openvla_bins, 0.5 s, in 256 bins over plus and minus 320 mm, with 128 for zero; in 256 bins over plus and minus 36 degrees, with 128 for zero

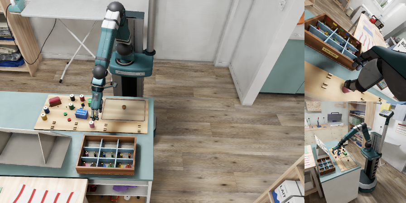R -298 72 1280, -7 71 70, -21 68 -71, 41, tips 15 19 124, 21 75 125, 4 75 125. Base. Camera 1133, 6 -68 -73

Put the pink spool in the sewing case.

113 133 135 127 140 137 108 128 128 128 128 128 128 128 128 128 128 128 128
